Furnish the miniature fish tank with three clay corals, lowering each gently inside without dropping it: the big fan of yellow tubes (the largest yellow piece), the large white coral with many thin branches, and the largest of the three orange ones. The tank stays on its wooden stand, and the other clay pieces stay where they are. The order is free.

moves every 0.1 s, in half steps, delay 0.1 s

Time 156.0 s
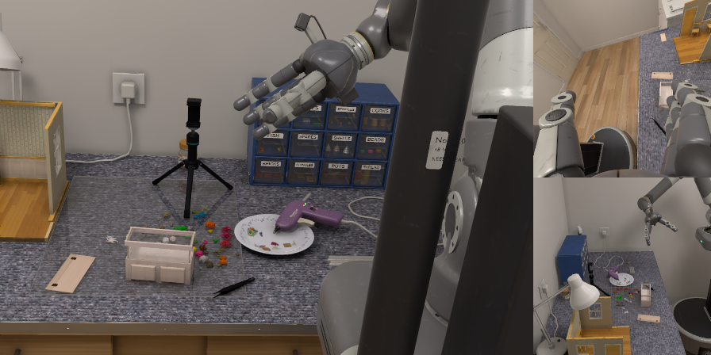C525 R508596513423552464483538591152t500408676i530590678m500590678r470590678e575501459

hold
Ri500503499r500503499
Ri500513494r500513494
Ri500520490r500520490
Ri500528483r500528483
Ri500521485r500521485
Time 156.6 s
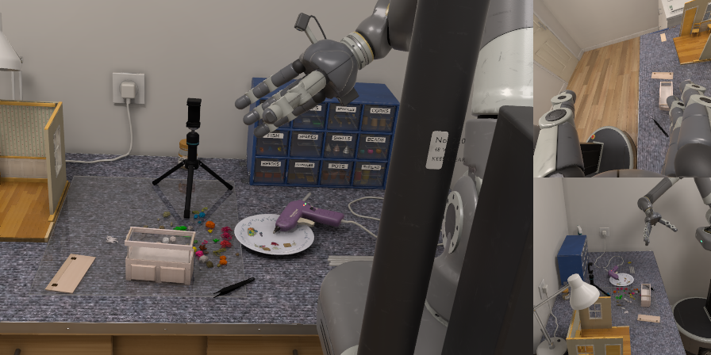C525 R508596513423552464483538591152t500408676i530611668m500590678r470611668e575501459

Ri500511491r500511491
Ri500505496r500505496
hold
Rt500501500i500507494m500499500r500507494
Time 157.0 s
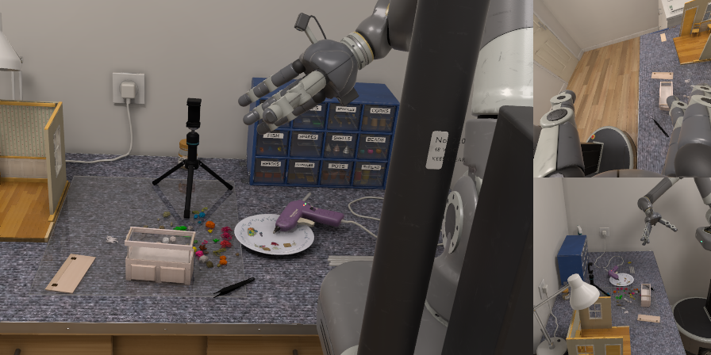C525 R508596513423552464483538591152t500407676i530619662m500590678r470619662e575501459

R504504502506498498500t500509500m500491500
R512510507514496496500t500512500m500488500
R526518514526490493500t500511499m500489499
R540530522542484487500t500509499m500490499
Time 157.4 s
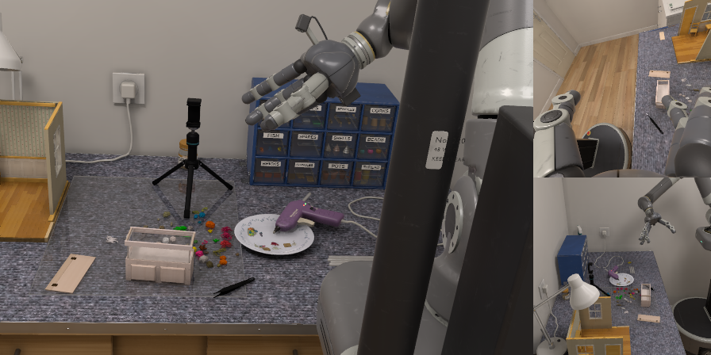C525 R510597514425556466481531593139t500417677i530625657m500579679r470625657e575501458

R548538526553478483500t500507500m500489500
R549540528556472481500t500507500m500488500
R553542530557470478500t500507500m500488500
R554544532555468474500t500507500m500488500
